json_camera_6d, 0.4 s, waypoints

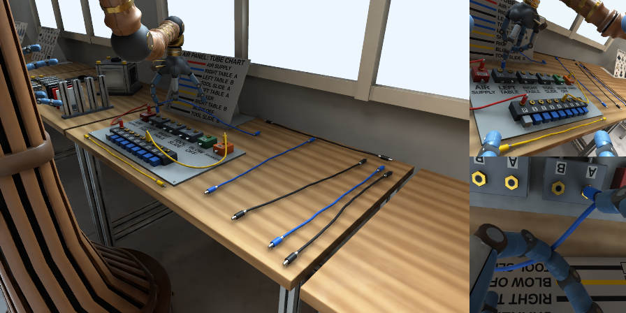R -246 -240 1386, -4 90 43, -13 -43 89, 0, tips 0 -9 165, 80 0 179, 0 8 166, -116 0 177. L -663 -279 1170, 98 -10 16, 4 -71 -70, 195, tips 0 110 179, 110 0 179, 0 -109 179, -109 0 179. Camera 505, 0 -90 -44
{"right": {"position": [-0.246, -0.240, 1.386], "rotation": [-0.991, 0.014, -0.132, -0.125, -0.434, 0.892], "gripper": 0.000, "thumb": [0.000, -0.009, 0.165], "index": [0.080, 0.000, 0.179], "middle": [0.000, 0.008, 0.166], "ring": [-0.116, 0.000, 0.177]}, "left": {"position": [-0.663, -0.279, 1.170], "rotation": [-0.189, -0.697, 0.692, 0.044, -0.710, -0.703], "gripper": 0.195, "thumb": [0.000, 0.110, 0.179], "index": [0.110, 0.000, 0.179], "middle": [0.000, -0.109, 0.179], "ring": [-0.109, 0.000, 0.179]}}

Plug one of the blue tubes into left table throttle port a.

{"right": {"position": [-0.245, -0.247, 1.382], "rotation": [-0.991, 0.014, -0.132, -0.125, -0.434, 0.892], "gripper": 0.000, "thumb": [0.000, 0.003, 0.156], "index": [0.080, 0.000, 0.179], "middle": [0.000, -0.009, 0.151], "ring": [-0.116, 0.000, 0.177]}, "left": {"position": [-0.663, -0.279, 1.169], "rotation": [-0.189, -0.697, 0.691, 0.044, -0.709, -0.703], "gripper": 0.195, "thumb": [0.000, 0.110, 0.179], "index": [0.110, 0.000, 0.179], "middle": [0.000, -0.110, 0.179], "ring": [-0.110, 0.000, 0.179]}}
